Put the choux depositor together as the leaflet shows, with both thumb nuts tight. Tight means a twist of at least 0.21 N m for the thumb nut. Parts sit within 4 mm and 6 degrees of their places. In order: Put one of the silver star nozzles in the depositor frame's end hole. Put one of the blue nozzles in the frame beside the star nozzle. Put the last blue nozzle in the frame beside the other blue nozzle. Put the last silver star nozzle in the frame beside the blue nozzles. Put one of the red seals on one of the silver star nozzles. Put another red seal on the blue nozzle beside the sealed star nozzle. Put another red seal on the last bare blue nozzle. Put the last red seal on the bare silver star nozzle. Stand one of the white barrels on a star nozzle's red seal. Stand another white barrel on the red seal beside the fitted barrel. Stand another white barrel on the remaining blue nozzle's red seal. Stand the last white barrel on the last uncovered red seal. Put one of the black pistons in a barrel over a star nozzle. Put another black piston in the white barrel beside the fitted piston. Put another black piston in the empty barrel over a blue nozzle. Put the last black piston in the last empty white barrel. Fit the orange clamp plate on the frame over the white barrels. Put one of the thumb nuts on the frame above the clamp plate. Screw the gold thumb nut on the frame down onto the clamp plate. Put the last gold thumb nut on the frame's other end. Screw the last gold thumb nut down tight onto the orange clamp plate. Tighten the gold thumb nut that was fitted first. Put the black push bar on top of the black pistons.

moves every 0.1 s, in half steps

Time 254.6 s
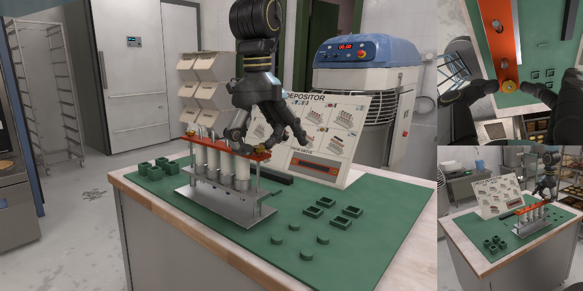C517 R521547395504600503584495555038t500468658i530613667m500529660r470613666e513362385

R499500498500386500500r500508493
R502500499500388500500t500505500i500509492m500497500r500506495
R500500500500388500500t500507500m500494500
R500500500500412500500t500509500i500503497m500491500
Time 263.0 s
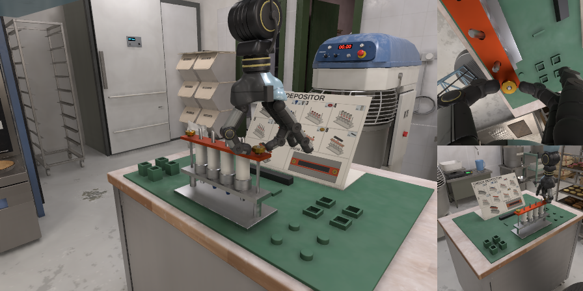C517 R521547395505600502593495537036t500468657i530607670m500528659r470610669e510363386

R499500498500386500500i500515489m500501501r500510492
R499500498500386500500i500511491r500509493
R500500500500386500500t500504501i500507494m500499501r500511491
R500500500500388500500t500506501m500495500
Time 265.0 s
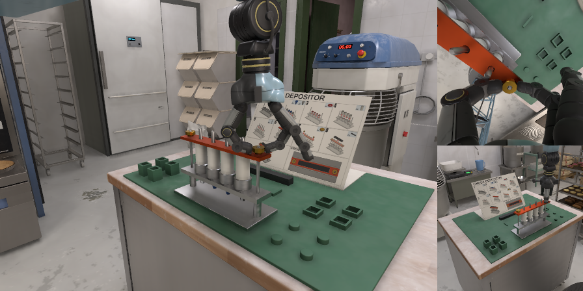C517 R521547395505600499598495482024t500474658i530607671m500522660r470602673e509363388

R501500502499530498500t500499500m500500501r500504498
Rm500500499
R500500500500494500500t500499500i500501499m500501500
R500500500500456500500t500499500i500503498m500501499
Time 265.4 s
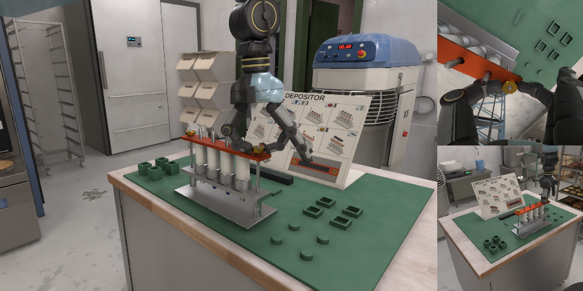C517 R521547395505600498595494470028t500473658i530604673m500524660r470606671e507363389

R500500500500414500500t500496500i500502499m500502500
R500500500500390500500t500494500i500508495m500505499r500506496
R499500498498386501500t500495500r500512492
R499500498498386501500t500499500i500512491m500503500r500514490
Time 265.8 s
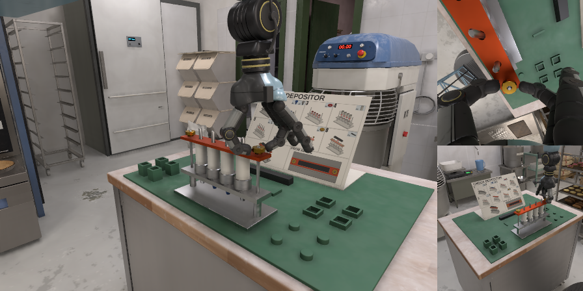C517 R521547395505600502596494527034t500469658i530608670m500527660r470609669e511363386

R500498500500386500500r500512491
R500498500500386500500r500507494
R499500498500388500500t500504500i500511491m500498500r500505495
R499500498500388500500t500506500m500495500
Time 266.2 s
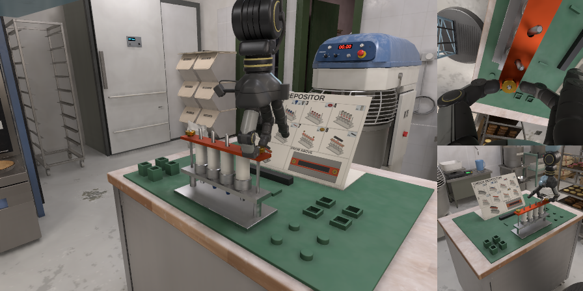C517 R521547395503600504546495589036t500469658i530616665m500528660r470622660e514363384

R500500500500396500500t500508500r500503497
R500500500500434500500t500504500m500495500
Rt500497500m500495500
R501500502498502501500t500498499m500498499
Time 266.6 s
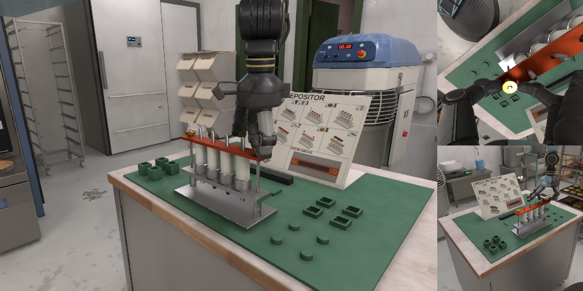C517 R521547395500600505488495599027t500474658i530624658m500524660r470620661e516363382

R501500502498514501500t500502498i500499501m500495497r500502498
R502500499500548500500t500506497i500495505m500492495r500498502
R500500500502586499500i500491508m500492496r500494505
R500500500500608500500t500506498m500491497r500493505
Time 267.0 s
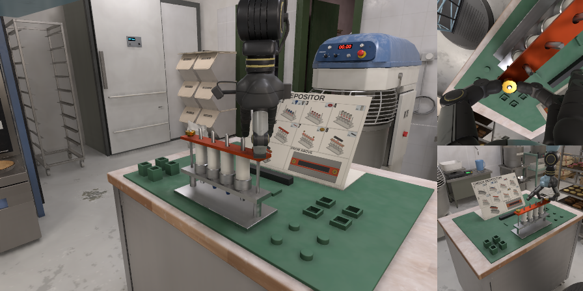C517 R521547395501600505519495598025t500474657i530619662m500521659r470618663e515363383

R500500500501612502500i500492506m500492497r500493505
R500500500500610500500t500507498i500492506m500490497r500494504
R500500500500610500500i500492505r500493505
R498500501500610500500t500507497i500494504r500493504
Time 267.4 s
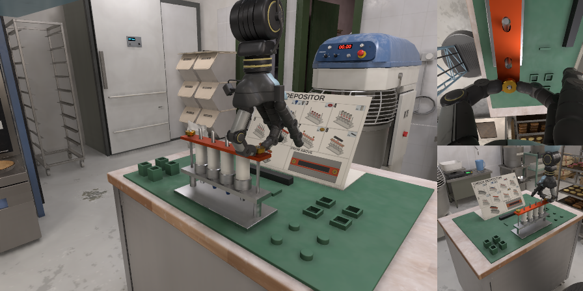C517 R521547395504600503583495556024t500474657i530609669m500521659r470609669e512363385

R501500502502610499500i500497502r500495503
R501500502500610500500i500496502r500499500
R501500502500602500500t500505498i500497501m500492497r500499501
R499500503500568500500t500502499i500500499m500497499r500500501
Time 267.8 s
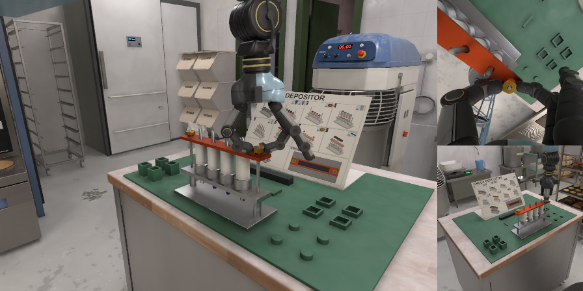C517 R521547395505600499598495482024t500474657i530603673m500521660r470605672e509363388

R499500503499530498500t500499500i500503498m500501500
R501500502499508498500i500503499
R499500503500494500500t500499500r500503498
R500500500500456500500t500499500m500500499
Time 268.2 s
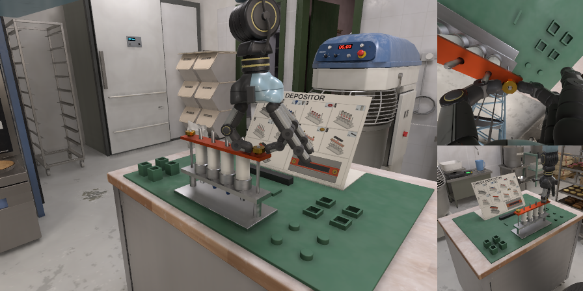C517 R521547395505600498595494468027t500473657i530607671m500523660r470603674e507363389

R502500499500414500500t500497500m500502500
R500500500500390500500t500495500m500504499
R497500499500384500500t500495500m500504500
R499500498500384500500t500497500i500503498m500503500r500505496
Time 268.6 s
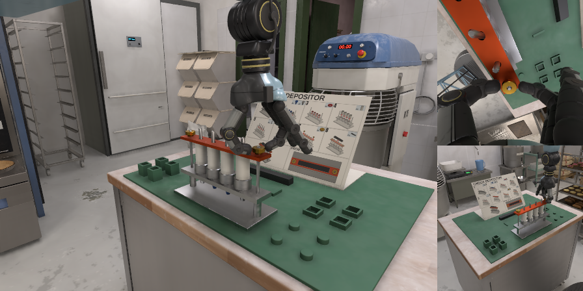C517 R521547395505600502593494537034t500469657i530607671m500526659r470605672e511363386

R500500500500386500500t500500501i500509493r500510493
R500500500498388501500i500510493r500516488
R500500500498388501500t500504501i500515488m500499501r500518486
R501500497500388500500t500506500m500496500
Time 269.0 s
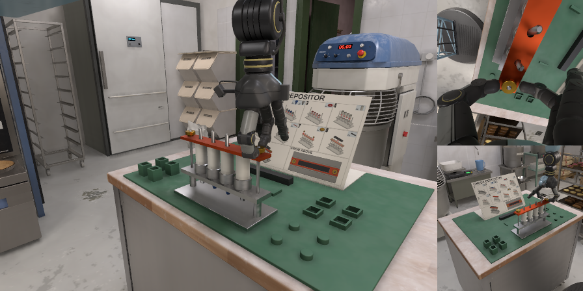C517 R521547396502600505537495593035t500469658i530618663m500528660r470619662e515363384

R501500497500394500500m500495500
R499500498500432500500t500504500m500495500
R501500502500474500500t500498500m500495500
Rt500499499m500498499
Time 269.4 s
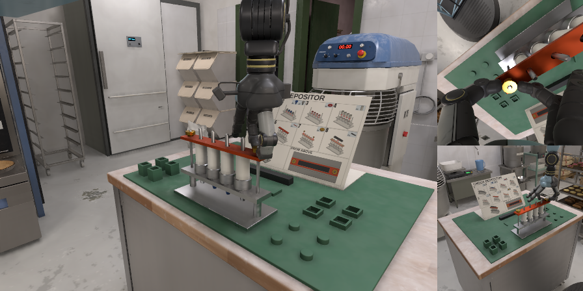C517 R521547395500600505487495599027t500473658i530621660m500523660r470625657e517363382

Rt500502498i500501499m500495497r500497502
Rt500506497i500496503m500492496r500493506
R500498500500524500500t500507497i500493506m500491495r500492506
R499498498500566500500t500508498i500492506m500490496r500492506
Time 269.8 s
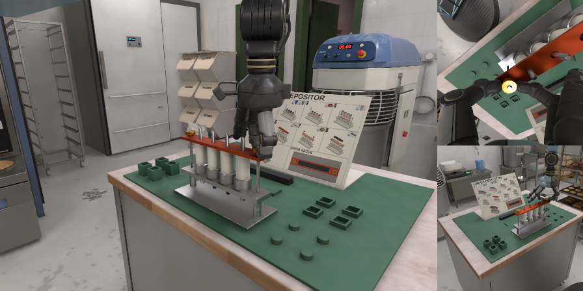C517 R521547395500600505492495600025t500474657i530615665m500521659r470619662e517363382

R499498498500600500500i500494504m500490496r500492506
R500498500500612500500m500489496r500492505
R500498500500614500500i500495503r500492505
R498498501500612500500i500494504r500492505
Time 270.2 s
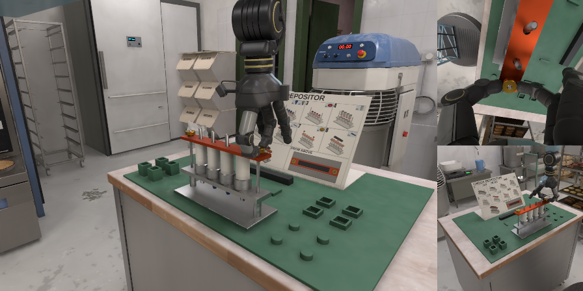C517 R521547395503600504562495579024t500474658i530609669m500521660r470609669e514363384

R501498502500612500500i500493504r500492505
R501498502502612499500r500492505
R501498502502614499500t500507497r500492504
R501498502500614500500i500497501
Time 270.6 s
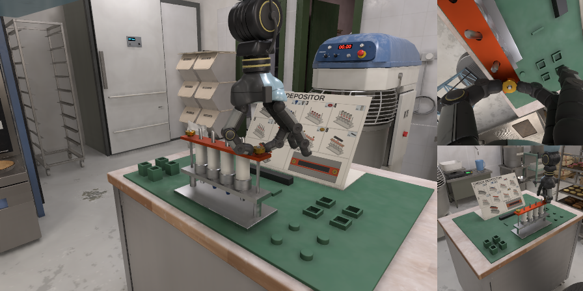C517 R521547395505600501599495511024t500474658i530602673m500521660r470599674e510363387

R499498503500590500500t500503498i500499501m500494497r500499500
R499498503500548500500t500499500i500501500m500499500r500504498
R501498502500516500500i500502499m500501500
R501498502500506500500t500499500
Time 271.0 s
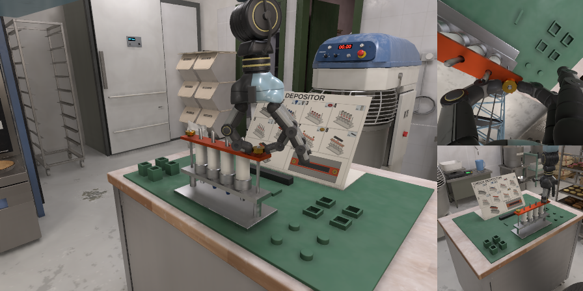C517 R521547395505600499595495469026t500473658i530602674m500523661r470600674e508363388

R499500503499480498500t500499500
R498500501499434498500t500499500m500501500
R500500500500398500500t500495500i500502499m500505499r500502499
R502500499500386500500t500496500i500511493m500506499r500513492
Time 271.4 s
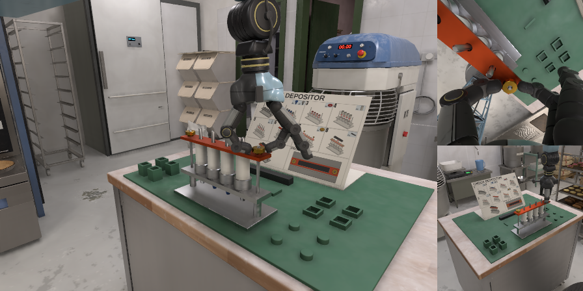C517 R521547396506600500600494507030t500472658i530603673m500525660r470601673e509363387

R501500497498386501500i500515490r500516490
R497500499498386501500t500499500i500514490m500502500r500516489
R498500501500386500500i500512491r500512491
R500500500501388502500i500508493r500508493
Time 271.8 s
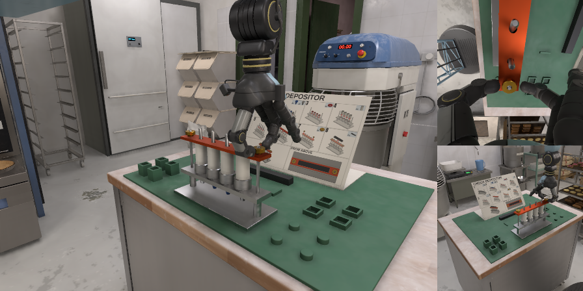C517 R521547395504600503570495571037t500469658i530617663m500529660r470618663e513363385

R501500497500388500500t500506500i500506495m500497500r500505495
R501500497500388500500m500494500
R500500500500412500500t500505500m500491500
Rt500503500m500495500
